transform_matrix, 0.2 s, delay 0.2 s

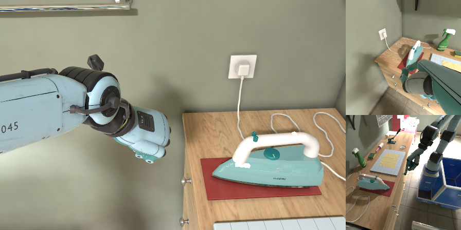R 470 418 211, -28 44 -85, 96 20 -21, 0, tips 39 93 112, 34 127 147, 6 48 76, -12 45 70, -26 44 65. Camera 515 -120 680, 5 80 -60, 100 -6 0
matrix: -0.081 0.956 -0.282 0.470 0.874 0.205 0.442 0.418 0.480 -0.210 -0.852 0.211; gripper: 0.000; thumb: 0.039 0.093 0.112; index: 0.034 0.127 0.147; middle: 0.006 0.048 0.076; ring: -0.012 0.045 0.070; little: -0.026 0.044 0.065

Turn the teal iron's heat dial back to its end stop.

matrix: -0.074 0.924 -0.375 0.554 0.757 0.297 0.582 0.381 0.650 -0.240 -0.721 0.196; thumb: 0.040 0.093 0.113; index: 0.034 0.132 0.144; little: -0.026 0.045 0.066
